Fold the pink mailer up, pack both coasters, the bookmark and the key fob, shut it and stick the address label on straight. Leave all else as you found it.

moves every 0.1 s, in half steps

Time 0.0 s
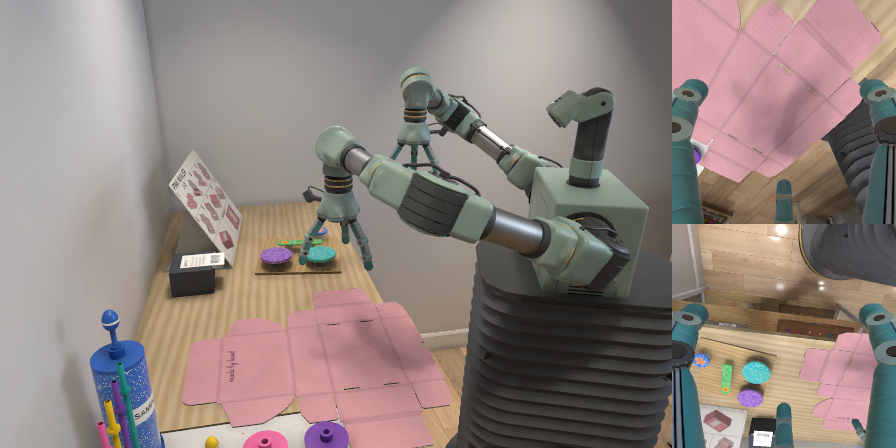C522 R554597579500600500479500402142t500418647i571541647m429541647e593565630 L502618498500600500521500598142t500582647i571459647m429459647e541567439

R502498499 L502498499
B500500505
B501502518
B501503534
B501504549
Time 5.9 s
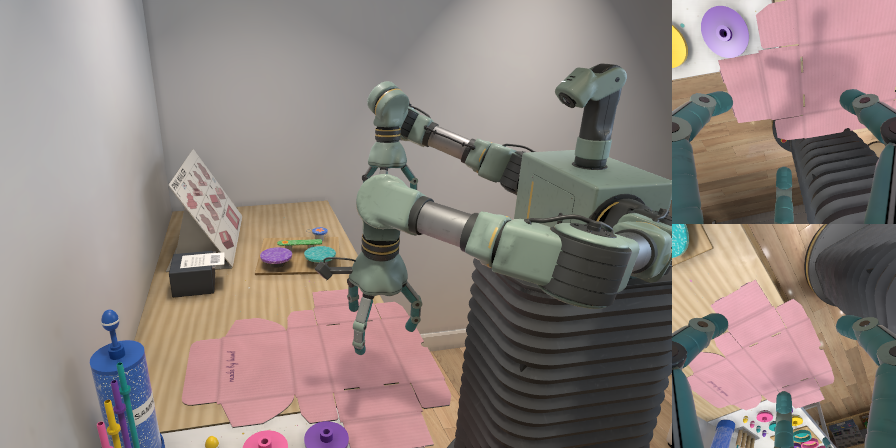C522 R532603536502600492572493431106t500436647i552530647m448530647e549565604 L517622430498599513443488581105t500564647i551471647m449471647e578569387

R498580499490422506500t500507500i490494500m510494500 L517576436518442494500t500493500i490506500m510505500
R498580499488422507500t500508500i490494500m510494500 L518578434519442493500t500492500i490506500m510506500
R499578502487422509500t500508500i490494498m510494498 L515578436519444491500t500492500i490506498m510506498
R498576499487422511500t500508500i490494494m510494494 L516578442519448491500t500491500i490506494m510506494
R498576499489422511500t500508500i490494490m510494490 L513576450517454492500t500491499i490506489m510506489
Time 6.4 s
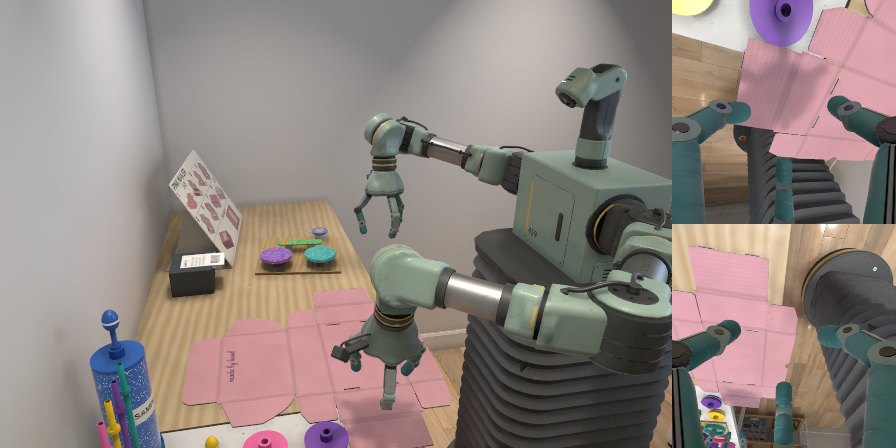C522 R531621535503599485599495485073t500448647i535520643m465520643e550577610 L520640417496596526414484548072t500551647i535480643m465480643e588584376

R498578499489422511500t500508500i489494488m511494488 L512570462512466493500t500492500i489506488m511506488
R498578499488422513500t500512494i496498494m504498494 L509566473508476494500t500489493i496502494m504502494
R498578499488424515500t500512490i496498495m504498495 L506562485t500488490i497502496m503502496
R498574499488426515500t500511488i498499498m502499498 L505562491502494499500t500488488i498501498m502501498
R498570501488432515500t500510494i497498498m503498498 L503558495t500489494
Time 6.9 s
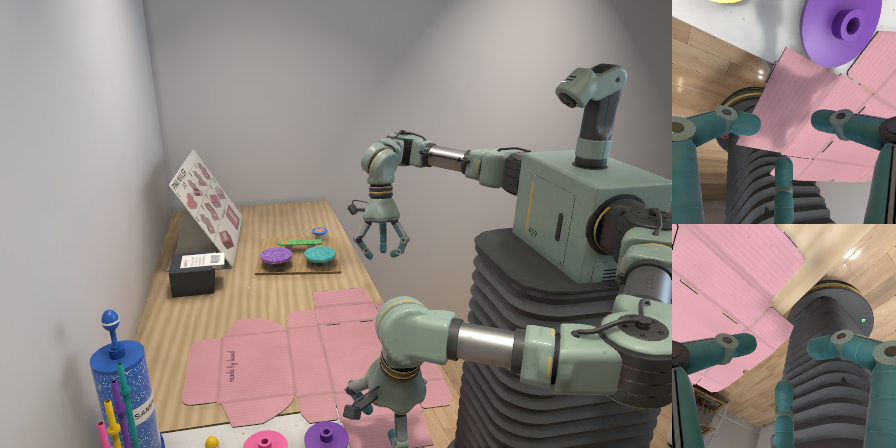C522 R530639534504597478590506543048t500466636i527516633m473516633e551587614 L522655412496595531407485534048t500534636i527485633m473484633e592594373

R497560503490440514500t500510499i489493494m511493494 L503550495500498500500t500490500i490506494m511506494
R499540502493460511500t500499501i499500500m501500500 L503530497t500502502i499500500m501501500
Rt500499497 L502512499t500502497
Rt500499496i504502502m496502502 L502500501t500501496i501499501m498499501
Rt500505498i493496497m507496497 Lt500493496i491505496m508505496
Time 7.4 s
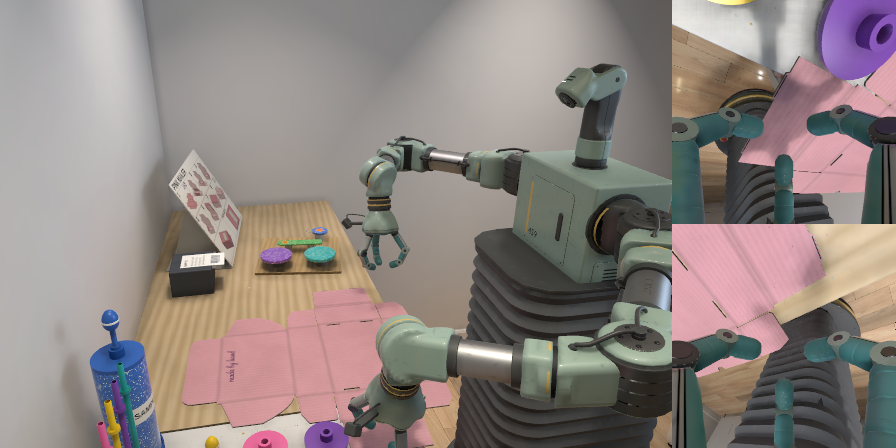C522 R530646534504597475578513562042t500470633i525514632m475514632e553592616 L522661411495595531407485533041t500530633i524486632m476486632e592597373

Rt500499500i501500500m499500500 Lt500501500i502499501m498499501
Rt500503498i498499499m502499499 Lt500501500
Rt500499499i505503502m495503502
R502496501 L503496503
R504494501 L503494503i501500500
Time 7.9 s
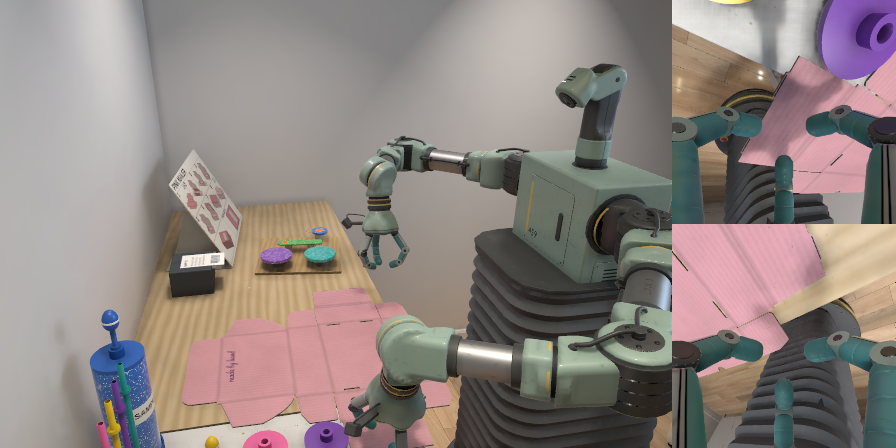C522 R530645534504597475578513561042t500471632i525514632m475514632e553592616 L522661411495595531407485533043t500530633i526485633m474485633e592597373

hold
hold
hold
L503518505
L501538511
L501538521
